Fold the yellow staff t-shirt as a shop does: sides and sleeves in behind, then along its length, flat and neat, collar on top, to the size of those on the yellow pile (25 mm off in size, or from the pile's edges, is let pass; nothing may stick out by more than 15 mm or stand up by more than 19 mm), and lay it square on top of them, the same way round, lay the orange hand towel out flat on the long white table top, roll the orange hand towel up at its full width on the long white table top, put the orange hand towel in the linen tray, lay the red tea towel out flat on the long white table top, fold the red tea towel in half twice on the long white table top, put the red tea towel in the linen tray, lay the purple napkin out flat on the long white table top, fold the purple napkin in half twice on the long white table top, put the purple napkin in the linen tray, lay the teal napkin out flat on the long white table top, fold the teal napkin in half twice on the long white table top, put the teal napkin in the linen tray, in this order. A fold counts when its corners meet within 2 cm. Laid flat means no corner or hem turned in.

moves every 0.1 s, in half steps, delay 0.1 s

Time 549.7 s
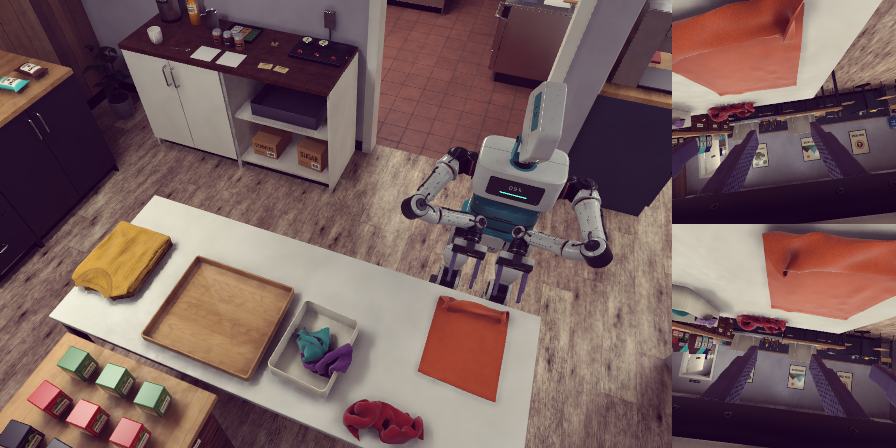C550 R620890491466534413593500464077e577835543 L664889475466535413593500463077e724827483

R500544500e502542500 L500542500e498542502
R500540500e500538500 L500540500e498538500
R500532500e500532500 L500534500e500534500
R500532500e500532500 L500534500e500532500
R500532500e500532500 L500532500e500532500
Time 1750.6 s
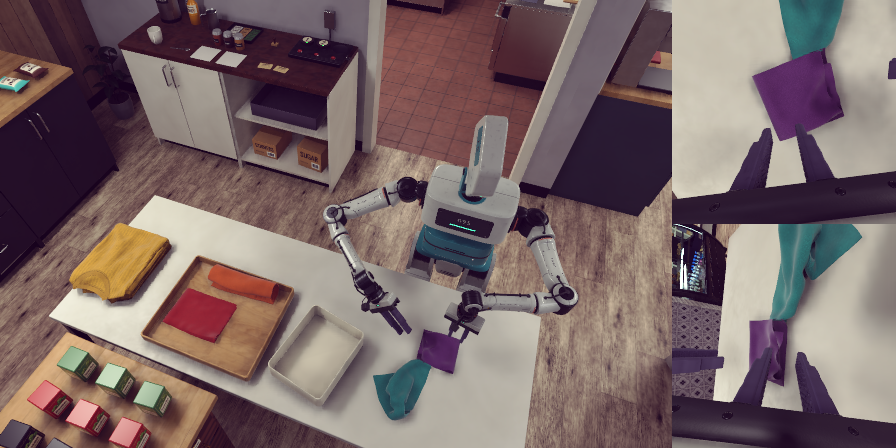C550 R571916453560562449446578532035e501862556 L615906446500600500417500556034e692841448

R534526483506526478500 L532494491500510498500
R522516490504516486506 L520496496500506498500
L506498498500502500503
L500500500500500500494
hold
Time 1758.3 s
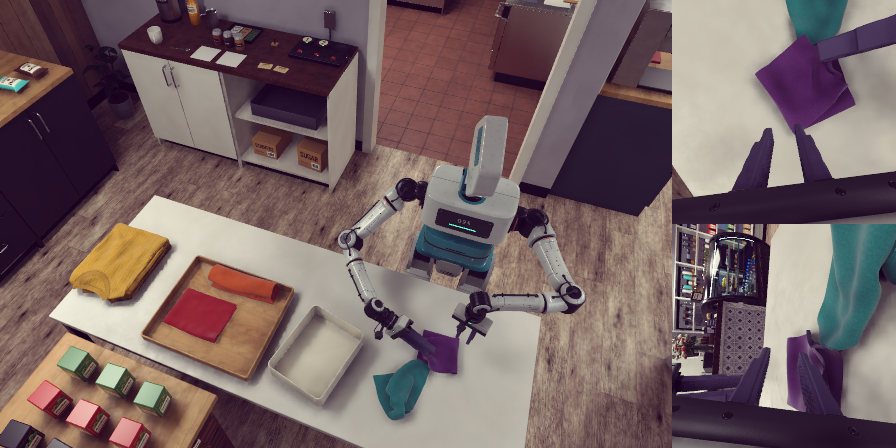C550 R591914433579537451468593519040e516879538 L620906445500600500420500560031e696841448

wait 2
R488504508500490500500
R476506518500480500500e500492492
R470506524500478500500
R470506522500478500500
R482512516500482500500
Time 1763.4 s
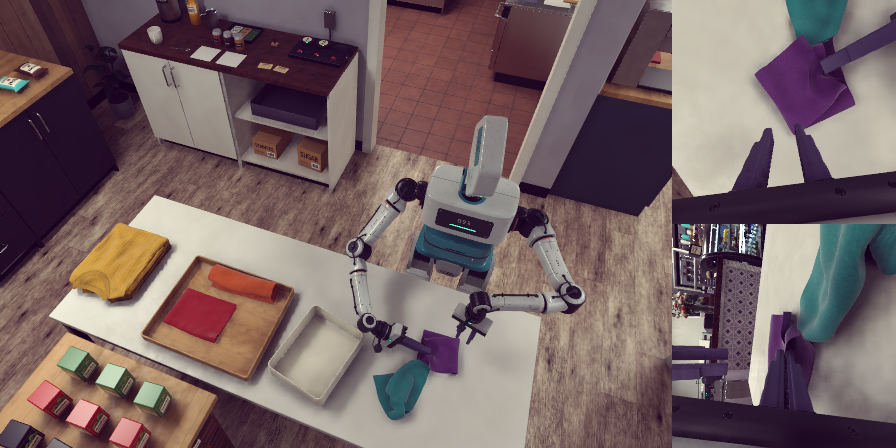C550 R591924439589537472465593511002e524882531 L620906445500600500420500560031e696841448

R502480504500502500500e482488508
R502482504500504500500e482488510
R500488508500506500500
R498496516500508500500
R498498518500510500500
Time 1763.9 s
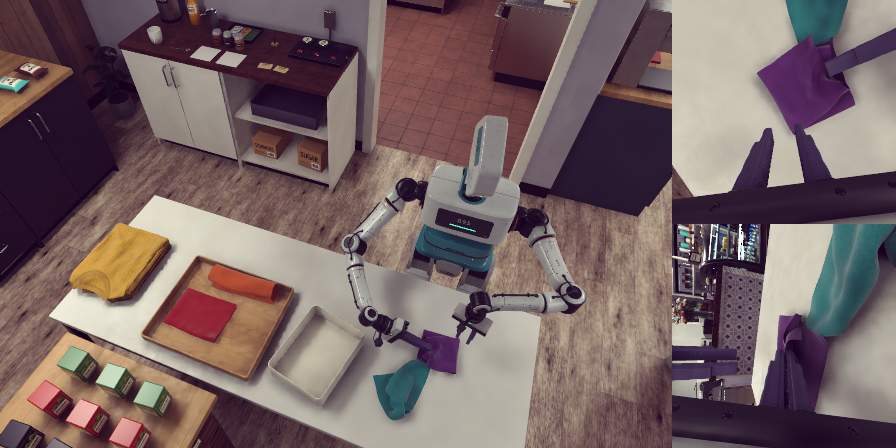C550 R591920441587537467465593513002e519880536 L620906445500600500420500560031e696841448

R500498518500510500500
R500500518500510500500
R498502518500510500500
R494504518500512500500
R494508518500512498500
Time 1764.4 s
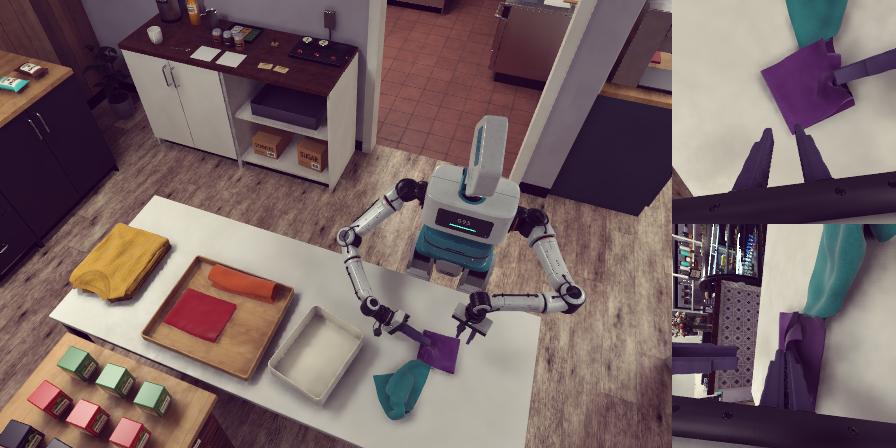C550 R591920446583538458466593516002e514880545 L620906445500600500420500560031e696841448

R492512520500510498500
R492510518500510500500
R496506510
R500502504
hold
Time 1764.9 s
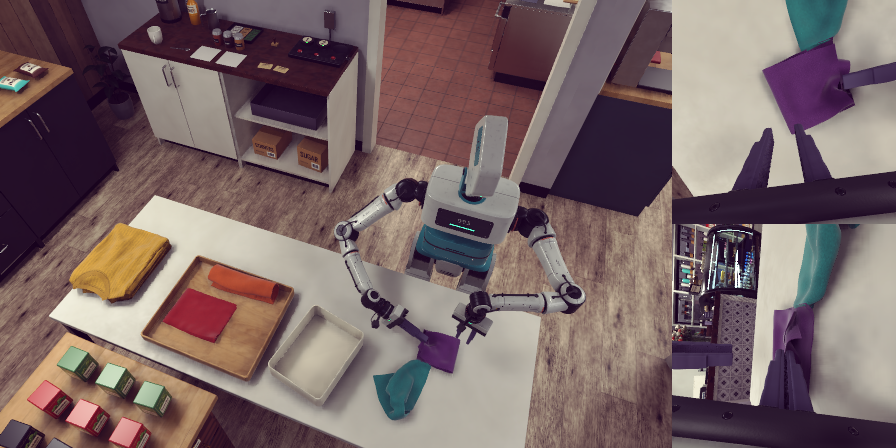C550 R590922450580537453468593519002e512881551 L620906445500600500420500560031e696841448

hold
hold
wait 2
R498502500 L476512514504490508490
R498504502 L450526529510480518479
R498506502 L443532535512478522500
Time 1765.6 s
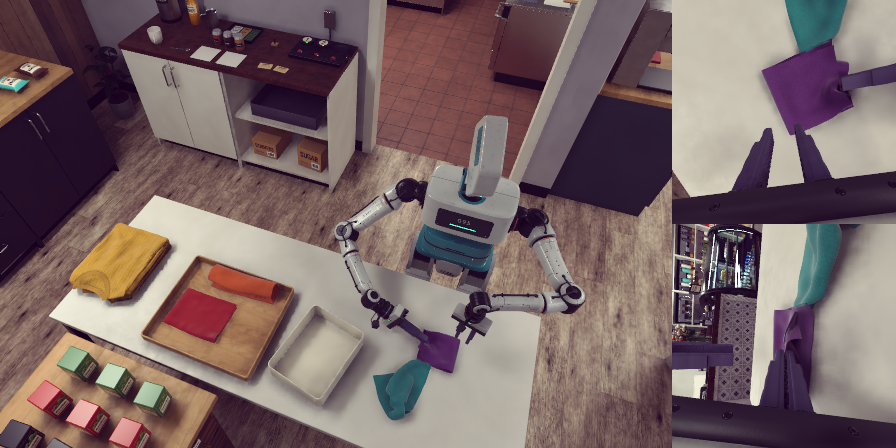C550 R589922450580537453468593518002e512881551 L616907447496600502417495556031e695844448

R496506502 L443530533512478522468
R496506504 L445528533510478522500
R498506504 L447528531510478522500
R498506502 L456530525506486514500
L466534519
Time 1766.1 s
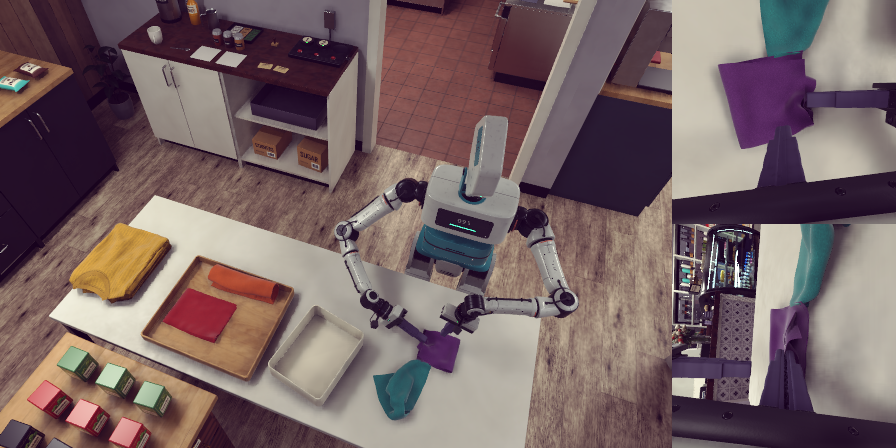C550 R589924451580537453468593519002e513882552 L601916455476597510411474536000e693853450

R498504500 L472534516
L476532514e478512500
L484528510e486508500
L492520504
L498516502
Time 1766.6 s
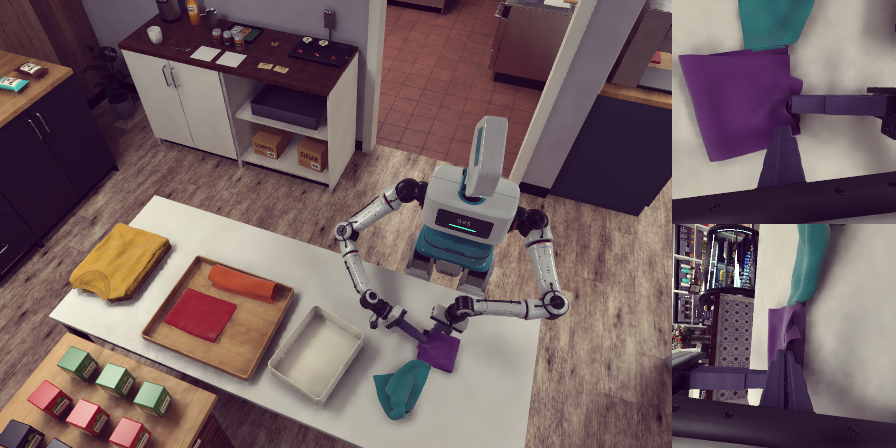C550 R588925451580537453468593519002e513882552 L595924459475596510411473536000e688857450

L500516500
L500518500
L498516502
L498510502
hold
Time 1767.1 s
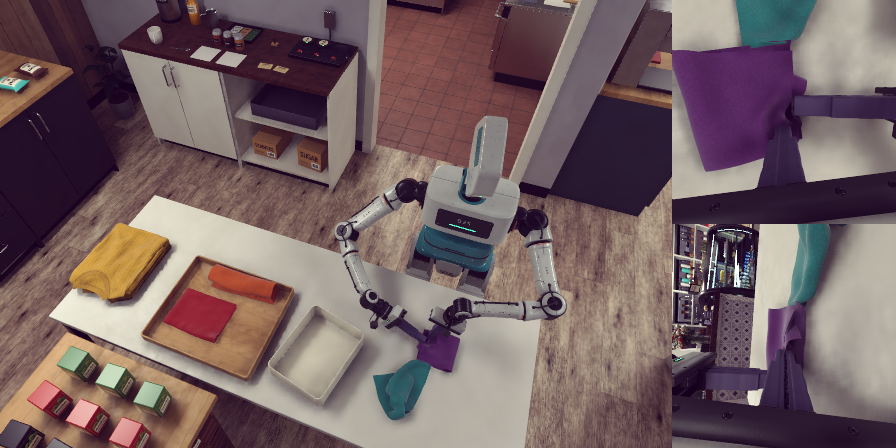C550 R588925451580537453468593519002e513882552 L595928460475596510411473536000e687859451

hold
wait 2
R502498500500500500507
R502494498500500500514
R502492498
R502492498500500500522
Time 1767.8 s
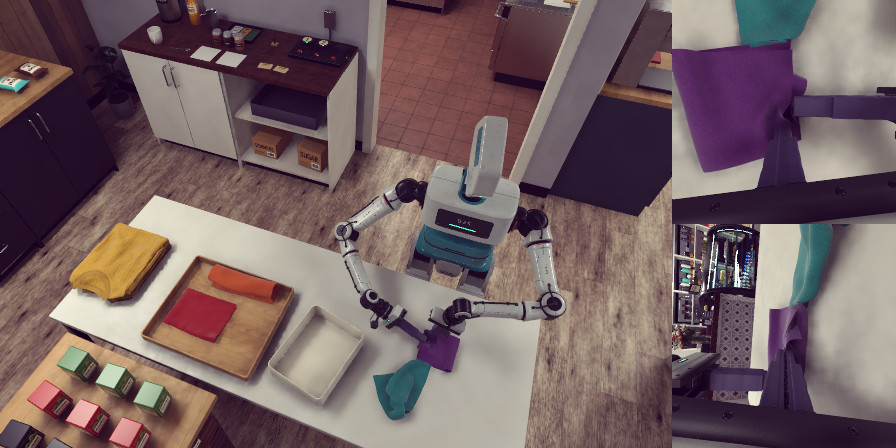C550 R589924450580537453468593519005e512882552 L595928460475596509411473536000e687859451

R502494498
R504494498
R506498496
R508502494
R508502494
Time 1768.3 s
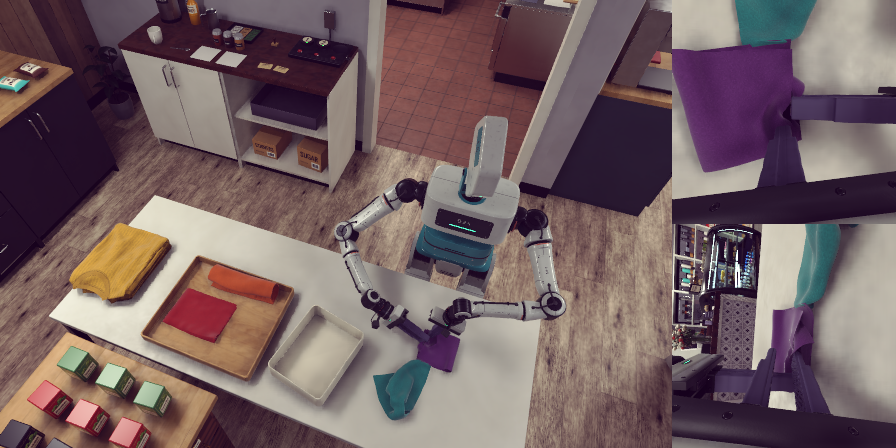C550 R590923449580537453468593519024e513882551 L595928460475596509411473536000e687859451

R508502494500498500505
R508504492
R508504492
R502500490500498500500
R496498486500496500497
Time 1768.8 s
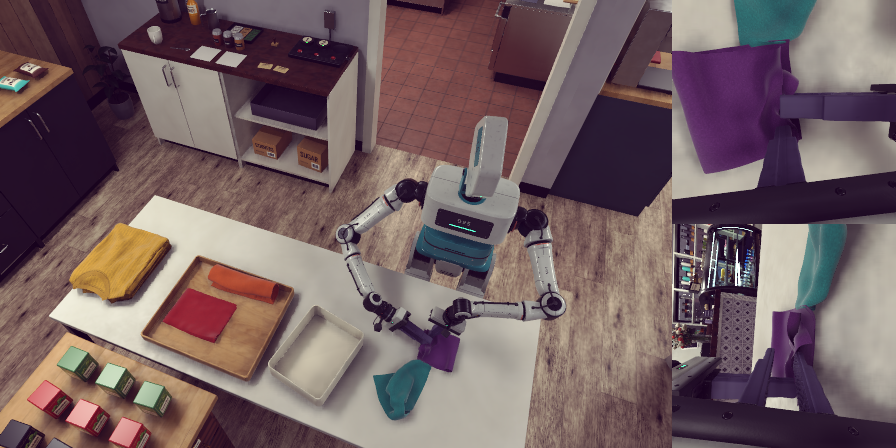C550 R592923447581537454468593518029e514883548 L595928460475596509411473536000e687859451

R494498482
R496500482500498500500
R496498482500498500500
R494498482500496500500
R494496482
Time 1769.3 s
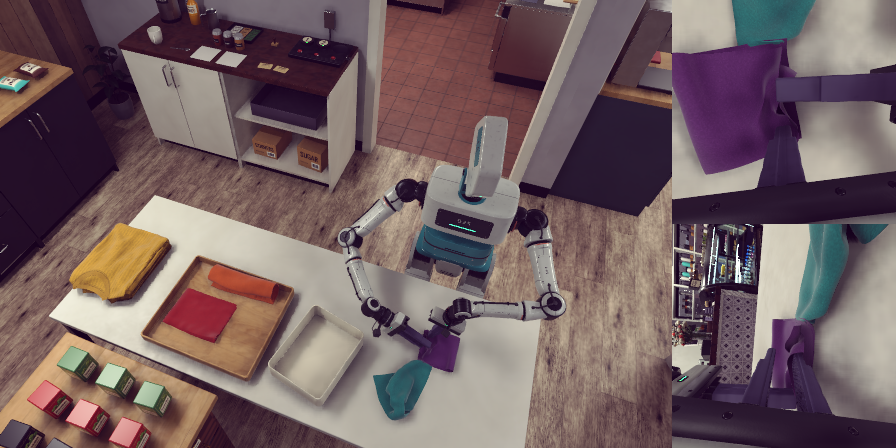C550 R590923442582537457467593517026e517883543 L595928460475596509411473536000e687859451

R494496482500498502500
R494496482500496502500
R494496482e508490478
R494496482500498500500e506490480
R494496482500498500500
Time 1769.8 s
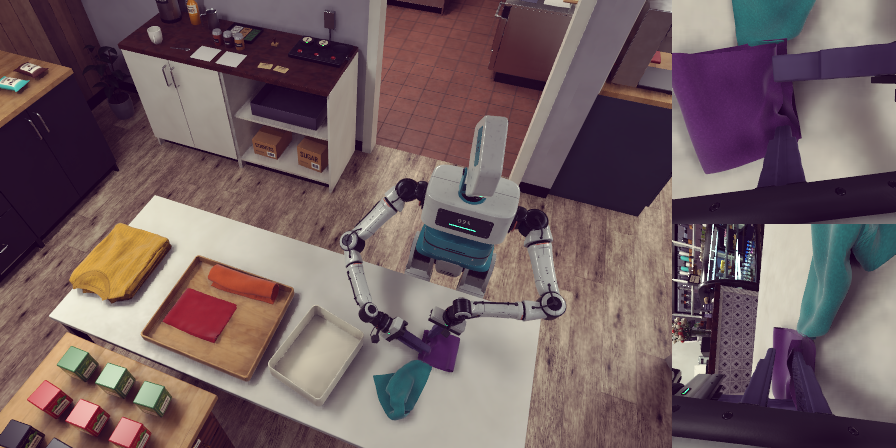C550 R589922437583537459466593516026e519881537 L595928460475596509411473536000e687858451

R494498484
R492496484
R494494486
R494496488
R496498494
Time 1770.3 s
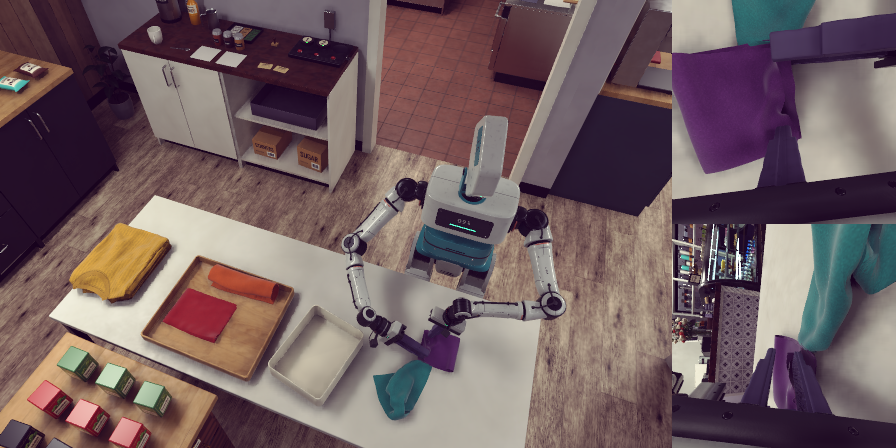C550 R587921434583538460466593516026e520880534 L595928460475596509411473536000e687858451

hold
hold
R496500500
R492502500
R490502500
R492504502
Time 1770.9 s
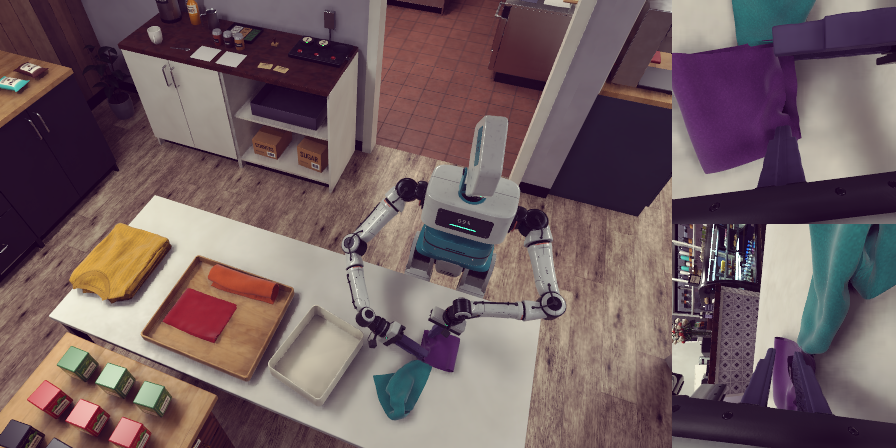C550 R585921433583538459466593516026e520880534 L595928460475596509411473536000e687858451

R492504502
R490502502
R488500502
R486500504
R486500504
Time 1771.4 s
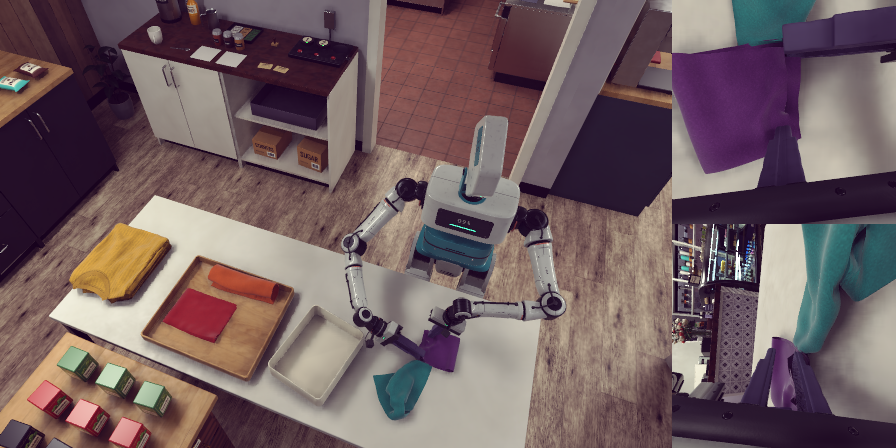C550 R583921434583538459466593516026e519880535 L595928460475596509411473536000e687858451

R488500504
R488498504
R486498504
R480496510500502500500
R474494516
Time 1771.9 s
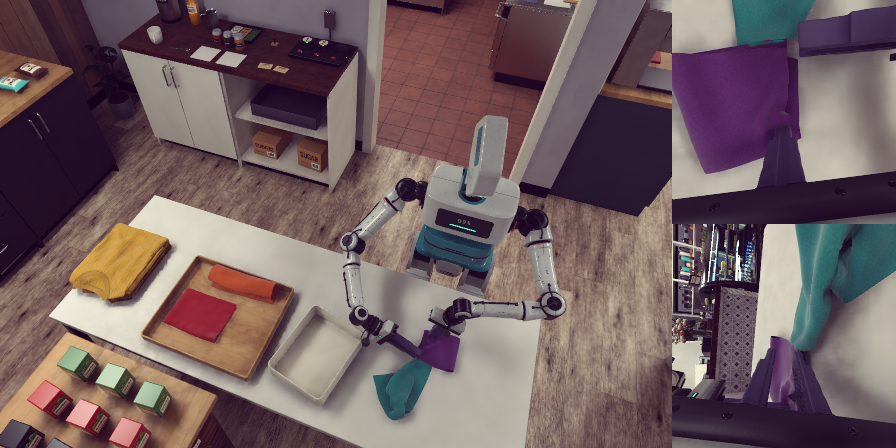C550 R579921435583538459466593516026e518880537 L595928460475596509411473536000e687858451

R472492520500504500500
R476490518500504500500
R484494510
hold
hold
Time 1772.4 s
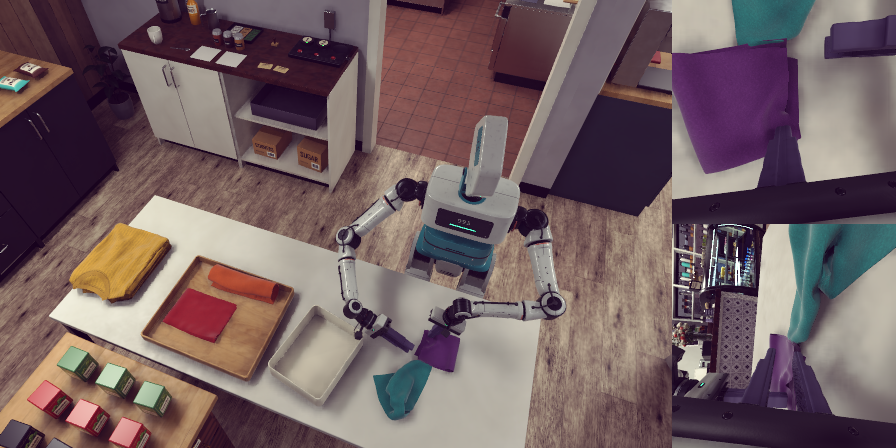C550 R573919439582538457466593517026e514879542 L595928460475596509411473536000e687858451

hold
L504486498
L506472496
L506466496
L508468496
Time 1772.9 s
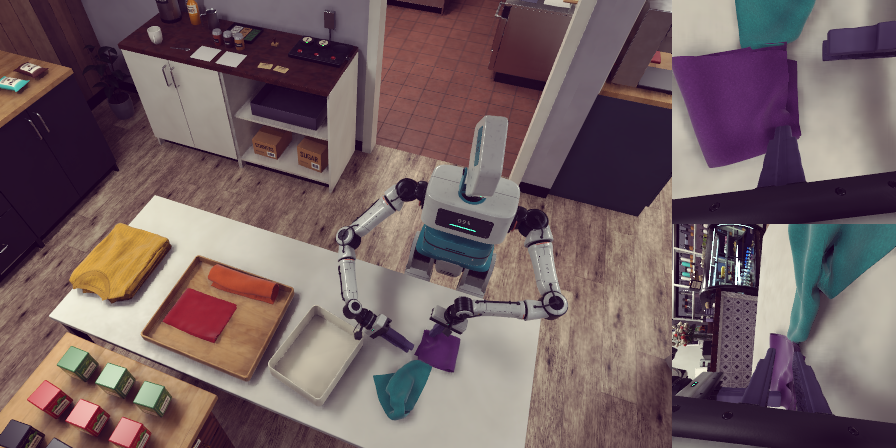C550 R573919439582538457466593517026e514879542 L596924459475596509411473536000e689856450

L508468496
L506470496
L504482498
hold
hold
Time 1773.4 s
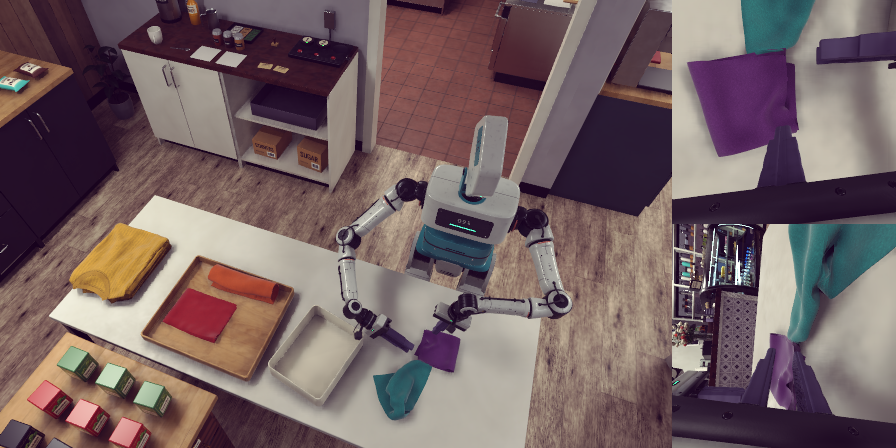C550 R573919439582538457466593517026e514879542 L597918458475596509411473536000e690854450

hold
R510504502502500506500 L496512502
R522508506506498512500 L492524504
R524508508508496514500e490480490 L492530504
R522508506506498514500e492478488 L494530504
R524508508506498514500e494482488 L494528504
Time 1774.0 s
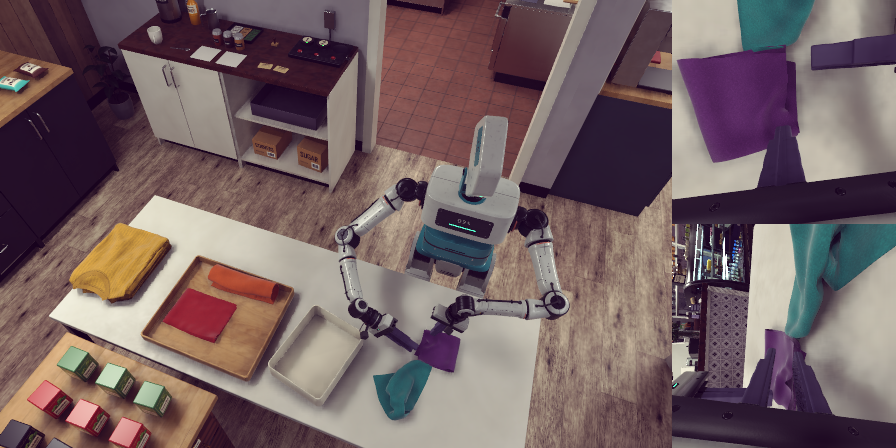C550 R578921441579547460457588521026e513875540 L596924459475596510411473536000e688857450

R524508508506496512500e498486488 L494526504
R516510504e500494490 L496520504
R510512500e504502494 L498510502
R508514500 L500506500
R508514500500500502500 L500506498
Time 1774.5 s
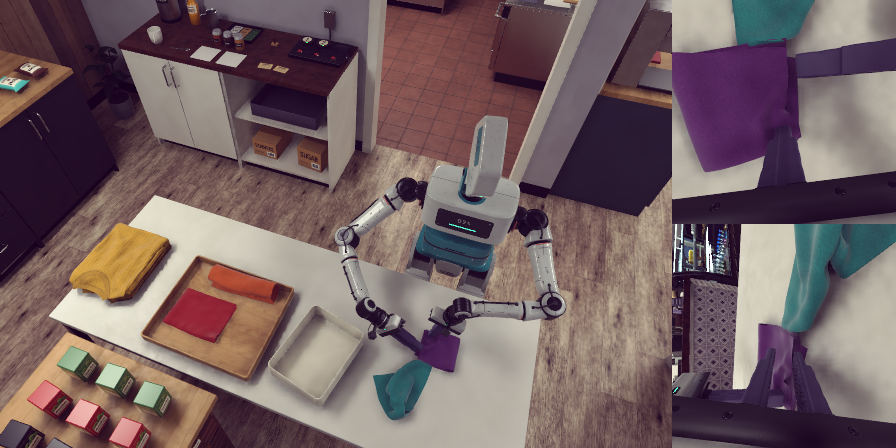C550 R582924441577553463453585522026e513874538 L595928460475596510411473536000e687859451

R506512500
R502508498
R500506500
R500504500
hold
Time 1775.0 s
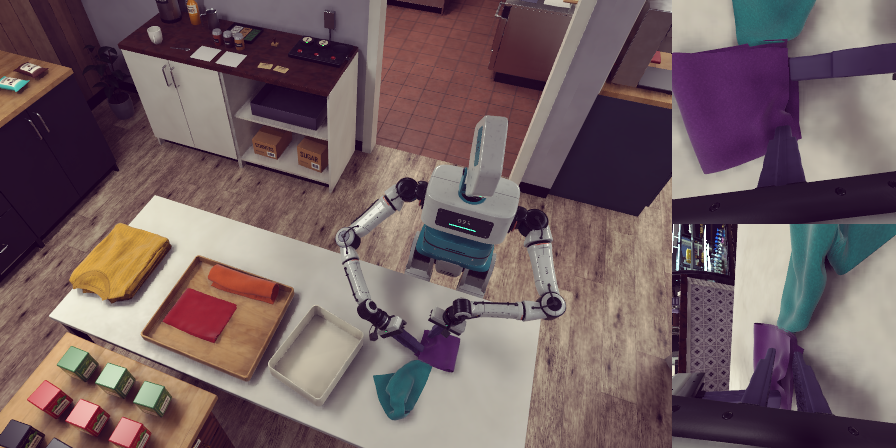C550 R583926441576553463452585522026e514875538 L595929460475596509411473536000e687859451

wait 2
L500502500
R500502496
R502500494
R502500492
R502500492
R502500492
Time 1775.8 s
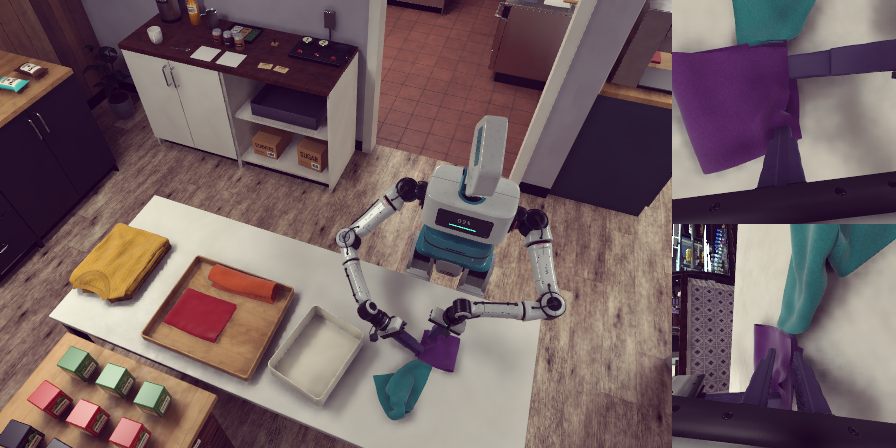C550 R583926440576553463452585523026e515875536 L595929460475596509411473536000e687859451

R502500494
R502500494
R500500492
R500500492
R502500494
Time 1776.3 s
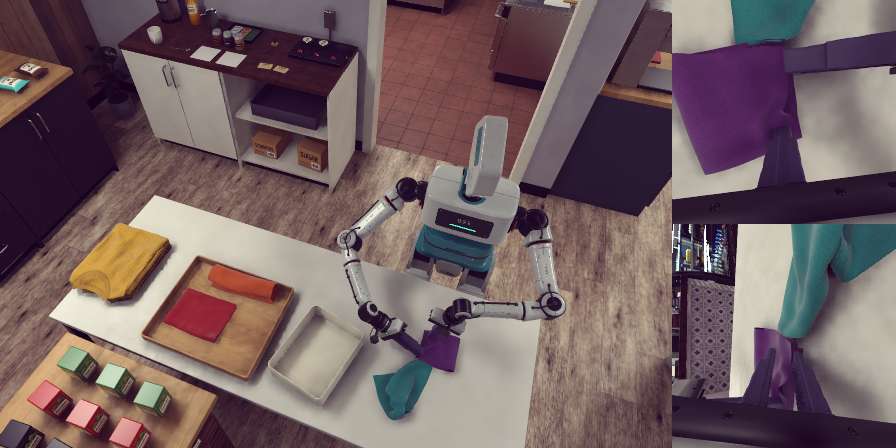C550 R584926438576553463452585523026e516875535 L595929460475596509411473536000e687859451

R500494496
R498488498
R496486500
R498488502
R498492500
